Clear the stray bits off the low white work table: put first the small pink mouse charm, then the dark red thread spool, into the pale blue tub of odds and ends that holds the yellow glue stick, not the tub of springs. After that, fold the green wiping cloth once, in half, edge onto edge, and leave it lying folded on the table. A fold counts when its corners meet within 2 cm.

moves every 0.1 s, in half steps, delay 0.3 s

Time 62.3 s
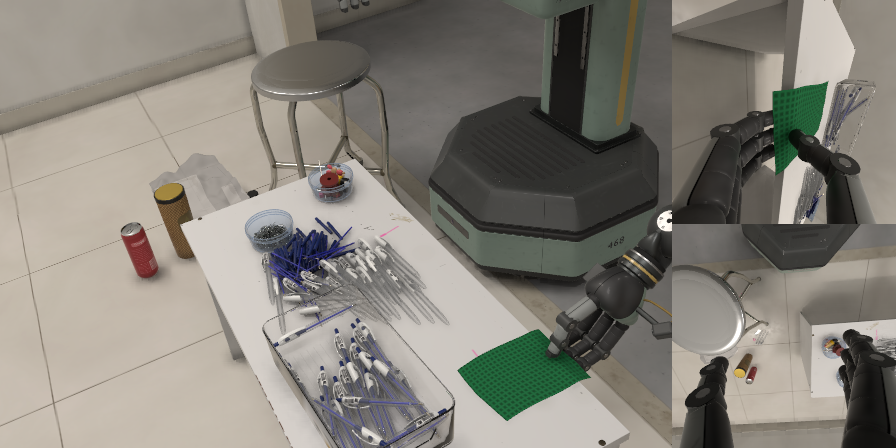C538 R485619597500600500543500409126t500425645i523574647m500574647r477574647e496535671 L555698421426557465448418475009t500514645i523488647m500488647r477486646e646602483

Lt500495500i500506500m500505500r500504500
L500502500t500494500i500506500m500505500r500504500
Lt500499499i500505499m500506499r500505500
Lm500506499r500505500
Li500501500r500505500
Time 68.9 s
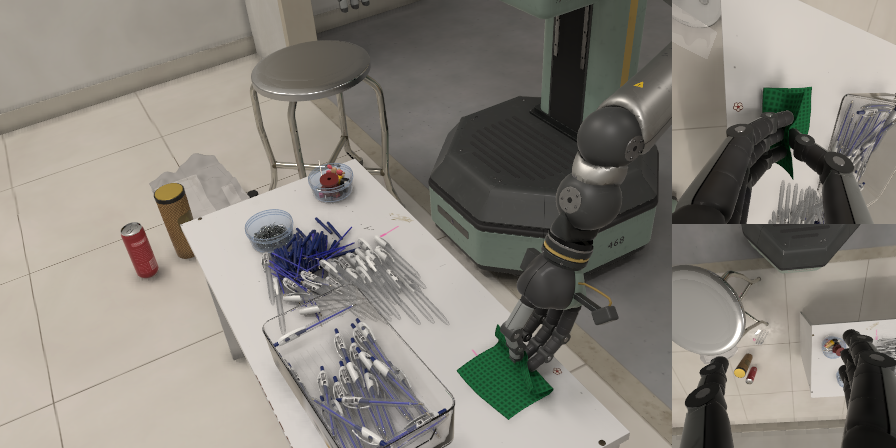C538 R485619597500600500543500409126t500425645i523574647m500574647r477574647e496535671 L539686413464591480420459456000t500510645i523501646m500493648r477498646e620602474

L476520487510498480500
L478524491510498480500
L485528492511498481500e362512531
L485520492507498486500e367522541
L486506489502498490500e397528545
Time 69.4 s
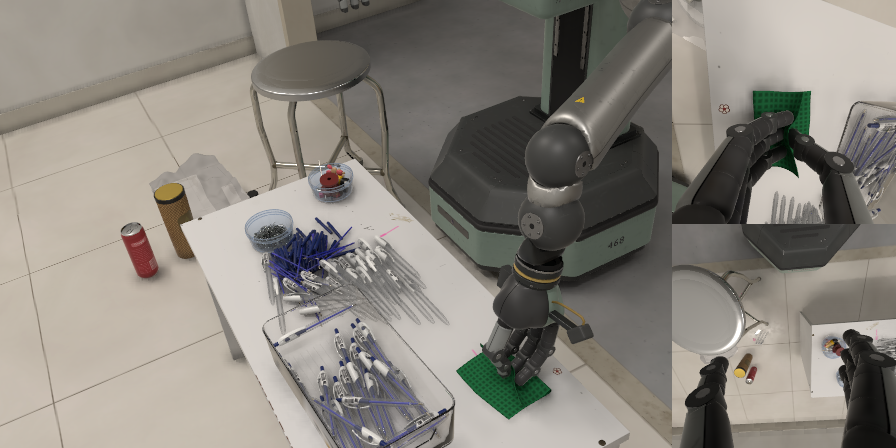C538 R485619597500600500543500409126t500425645i523574647m500574647r477574647e496535671 L534690410479597489416476452000t500510645i523501646m500493648r477498646e597603473

L492504493501500493500e432528535
L493498495e468516517
L496500497499500498500
L500502500
hold
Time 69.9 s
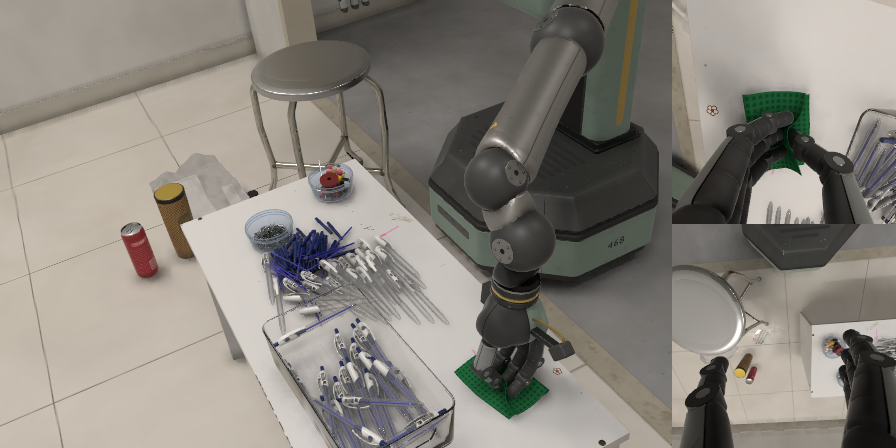C538 R485619597500600500543500409126t500425645i523574647m500574647r477574647e496535671 L531694409489599494414487451000t500510645i523501646m500493649r477498646e567609482

hold
hold
hold
L499502498
hold
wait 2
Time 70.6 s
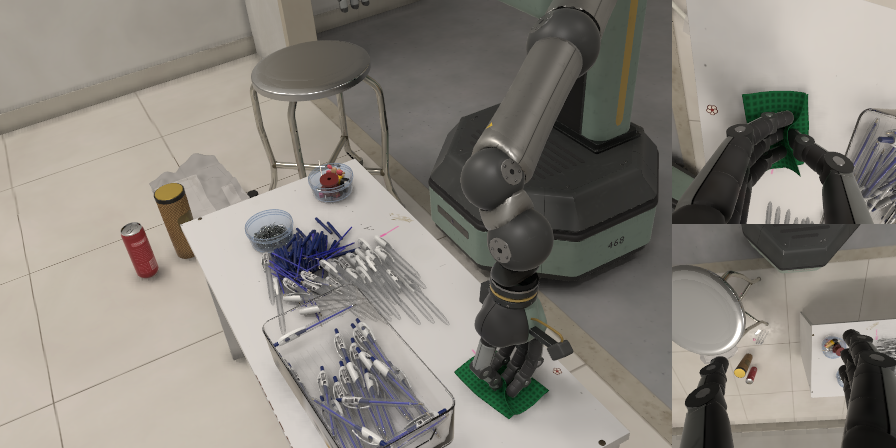C538 R485619597500600500542500409126t500425645i523574647m500574647r477574647e496535671 L531694409489599494414488451000t500510645i523501646m500493649r477498646e566610483

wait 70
Lt500497498i500498500m500505497r500498500
Lt500503499i500490501m500497498r500491501
Lt500510500i500483501m500490499r500485501
Lt500512500i500483501m500488499r500485501
Li500487500
Li500493500
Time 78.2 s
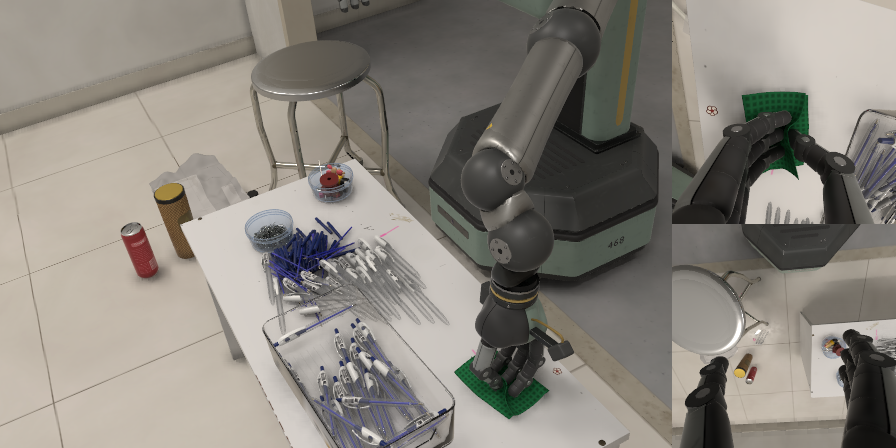C538 R485619597500600500543500409126t500425645i523574647m500574647r477574647e496535671 L531694408489599494414488451001t500511644i523496646m500492647r477493646e566610483

hold
hold
L497502499m500499500
L496502497
L494500496
L491500495
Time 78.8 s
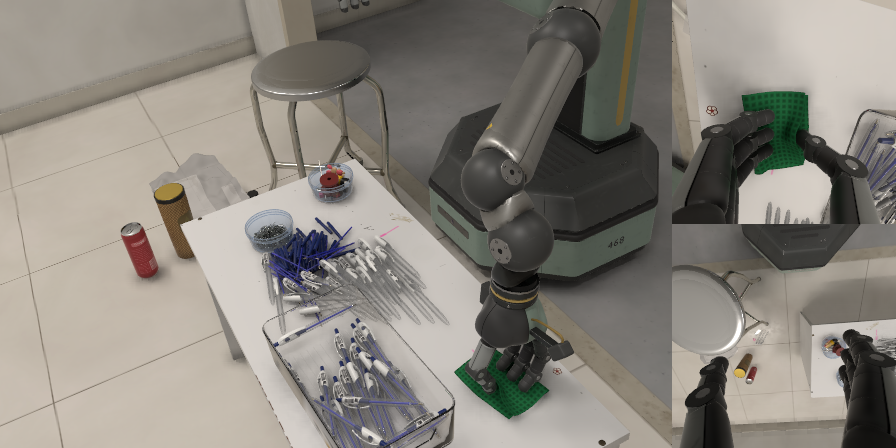C538 R485619597500600500543500409126t500425645i523574647m500574647r477574647e496535671 L531694408489599494414488451024t500522645i523480646m500481647r477481647e566610483

L490498494
L490494494
L491476495
L492456497
L500436504
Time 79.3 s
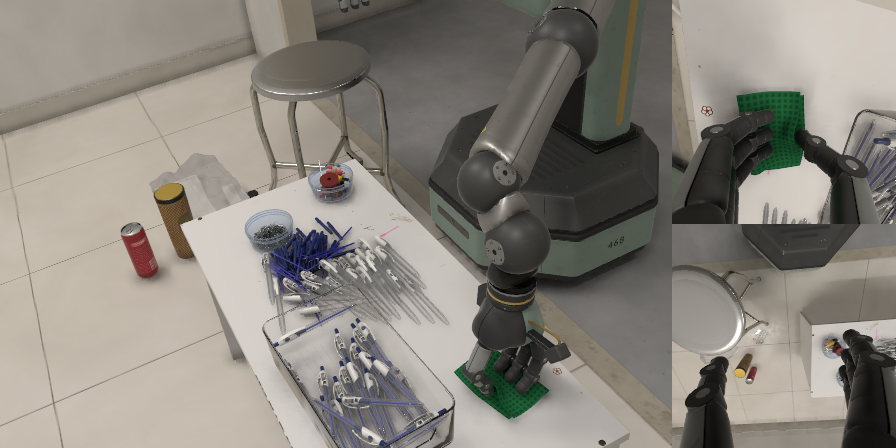C538 R485619597500600500543500409126t500425645i523574647m500574647r477574647e496535671 L530694407489599494414488451024t500522645i523480646m500480647r477480647e565610483

L509422518e542424476
L517428536502500499500e593416458
L524438546
L526448550
L529450555e604462481
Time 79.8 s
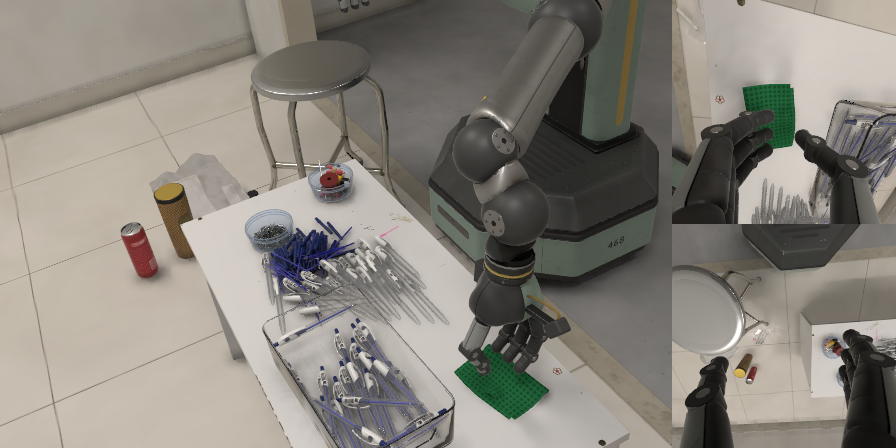C538 R485619597500600500543500409126t500425645i523574647m500574647r477574647e496535671 L529681408489599493414487450024t500522645i523480646m500480647r477480647e568600481

L533446560e598460491
L532452558e585470497
L525464548
L514482529
L505494511
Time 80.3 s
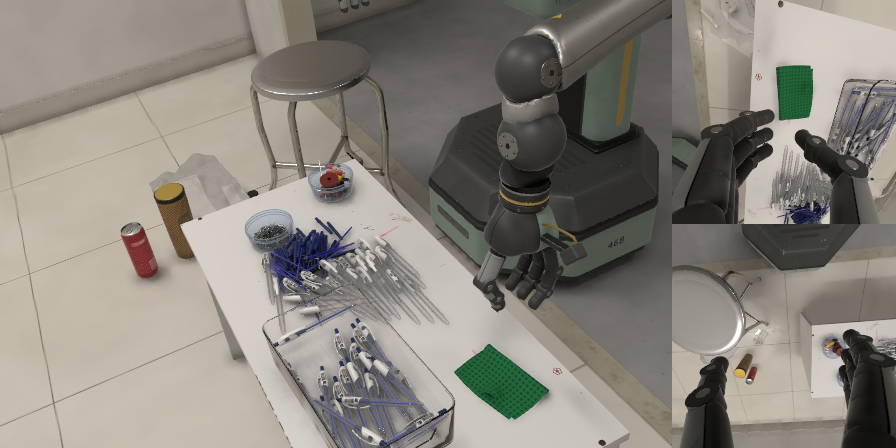C538 R485619597500600500542500409126t500425645i523574647m500574647r477574647e496535671 L536666420489599493414487451024t500522645i523480647m500480647r477480647e599586474

hold
hold
hold
hold
hold
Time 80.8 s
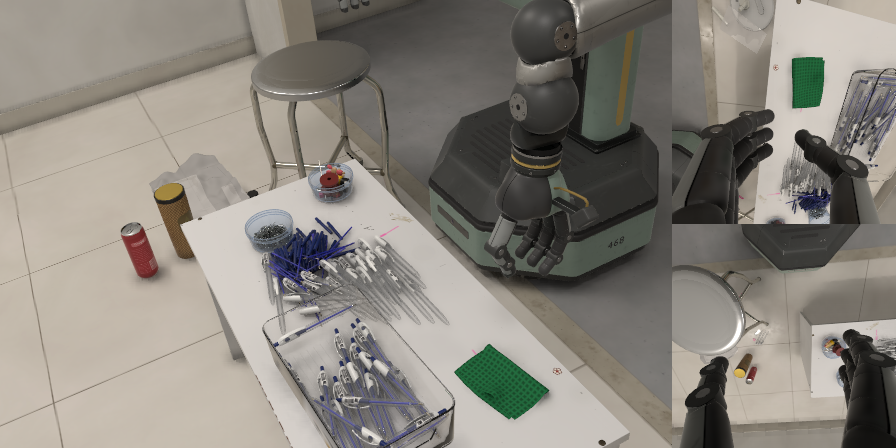C538 R485619597500600500543500409126t500425645i523574647m500574647r477574647e496535671 L541659428489599494414488451024t500522645i523480647m500480647r477480647e607584474

L496500502
hold
hold
hold
hold
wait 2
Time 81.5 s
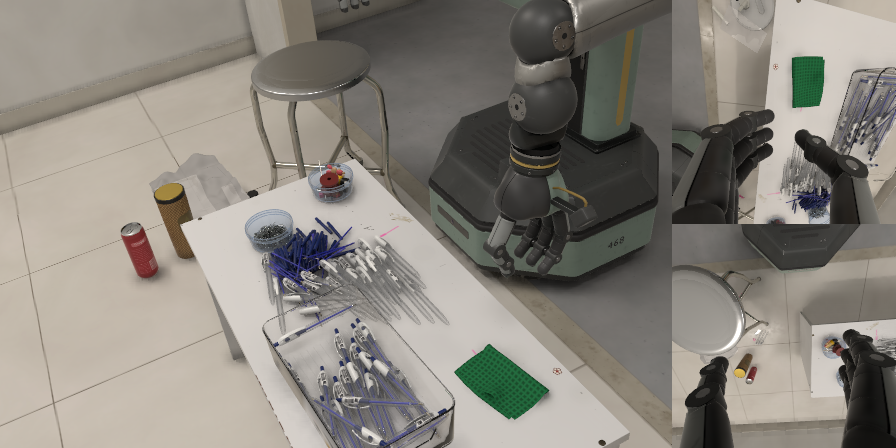C538 R485619597500600500543500409126t500425645i523574647m500574647r477574647e496535671 L541659429489599494414488451024t500522645i523480646m500480647r477480647e607584474

hold
hold
hold
hold
hold
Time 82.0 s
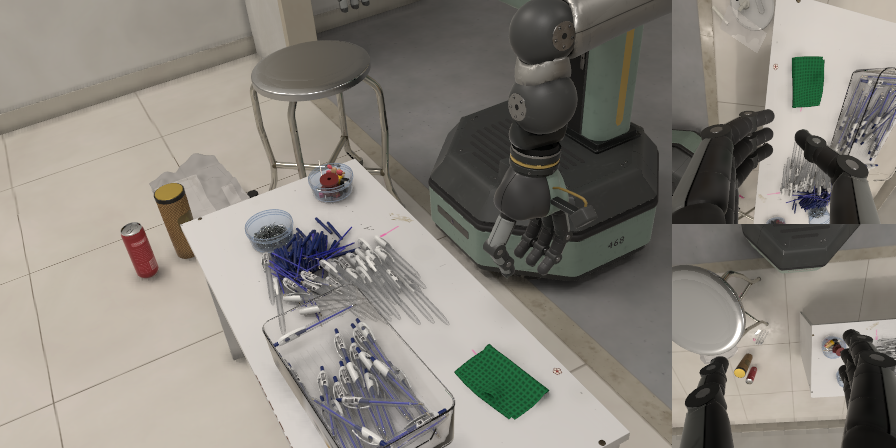C538 R485619597500600500543500409126t500425645i523574647m500574647r477574647e496535671 L541659429489599494414488451024t500522645i523480646m500480647r477480647e607584474

done
